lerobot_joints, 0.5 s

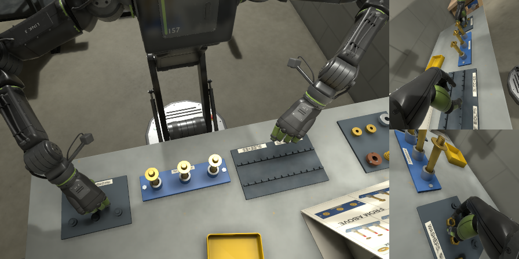R joints 46 73 -62 98 87 -41 -18, 470 -352 25, 0 0 -100, 82 58 0, 9, tips 15 29 124, 16 63 126, 6 44 68, -9 40 60, -21 40 54. L joints 98 68 -108 118 97 -43 -15, 420 203 123, 0 0 -100, -50 87 0, 19, tips 15 -23 124, 15 -71 125, 6 -43 74, -10 -40 65, -21 -39 60. Torso joints 442. Base. Camera 693 -129 786, -46 12 -88, 23 97 1
{"right_j1.pos": 45.8, "right_j2.pos": 73.4, "right_j3.pos": -62.2, "right_j4.pos": 97.9, "right_j5.pos": 87.4, "right_j6.pos": -41.1, "right_j7.pos": -18.3, "right_grip.pos": 10, "right_thumb_x.pos": 15.1, "right_thumb_y.pos": 29.0, "right_thumb_z.pos": 124.3, "right_index_x.pos": 15.5, "right_index_y.pos": 63.3, "right_index_z.pos": 125.9, "right_middle_x.pos": 6.4, "right_middle_y.pos": 43.7, "right_middle_z.pos": 67.6, "right_ring_x.pos": -9.5, "right_ring_y.pos": 40.2, "right_ring_z.pos": 59.9, "right_little_x.pos": -21.1, "right_little_y.pos": 39.5, "right_little_z.pos": 54.2, "left_j1.pos": 98.2, "left_j2.pos": 68.0, "left_j3.pos": -107.9, "left_j4.pos": 117.7, "left_j5.pos": 97.0, "left_j6.pos": -43.3, "left_j7.pos": -15.3, "left_grip.pos": 19, "left_thumb_x.pos": 15.0, "left_thumb_y.pos": -23.3, "left_thumb_z.pos": 124.1, "left_index_x.pos": 15.4, "left_index_y.pos": -70.6, "left_index_z.pos": 125.0, "left_middle_x.pos": 6.1, "left_middle_y.pos": -43.4, "left_middle_z.pos": 73.7, "left_ring_x.pos": -9.6, "left_ring_y.pos": -40.5, "left_ring_z.pos": 65.5, "left_little_x.pos": -21.1, "left_little_y.pos": -38.8, "left_little_z.pos": 59.6, "t1.pos": 442.1, "forward.pos": 0.0, "left.pos": 0.0, "turn_left.pos": 0.0}

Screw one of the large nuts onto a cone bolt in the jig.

{"right_j1.pos": 51.5, "right_j2.pos": 75.1, "right_j3.pos": -57.9, "right_j4.pos": 101.4, "right_j5.pos": 93.2, "right_j6.pos": -51.7, "right_j7.pos": -22.3, "right_grip.pos": 0, "right_thumb_x.pos": 15.9, "right_thumb_y.pos": 37.2, "right_thumb_z.pos": 122.2, "right_index_x.pos": 16.7, "right_index_y.pos": 55.1, "right_index_z.pos": 123.6, "right_middle_x.pos": 6.4, "right_middle_y.pos": 44.7, "right_middle_z.pos": 64.0, "right_ring_x.pos": -10.0, "right_ring_y.pos": 41.6, "right_ring_z.pos": 57.7, "right_little_x.pos": -21.2, "right_little_y.pos": 40.9, "right_little_z.pos": 52.5, "left_j1.pos": 98.1, "left_j2.pos": 68.1, "left_j3.pos": -107.9, "left_j4.pos": 117.7, "left_j5.pos": 97.0, "left_j6.pos": -43.3, "left_j7.pos": -15.3, "left_grip.pos": 20, "left_thumb_x.pos": 15.2, "left_thumb_y.pos": -23.3, "left_thumb_z.pos": 124.1, "left_index_x.pos": 14.9, "left_index_y.pos": -70.8, "left_index_z.pos": 124.9, "left_middle_x.pos": 6.0, "left_middle_y.pos": -43.6, "left_middle_z.pos": 74.0, "left_ring_x.pos": -9.7, "left_ring_y.pos": -40.4, "left_ring_z.pos": 65.2, "left_little_x.pos": -20.8, "left_little_y.pos": -38.8, "left_little_z.pos": 59.6, "t1.pos": 442.1, "forward.pos": 0.0, "left.pos": 0.0, "turn_left.pos": 0.0}
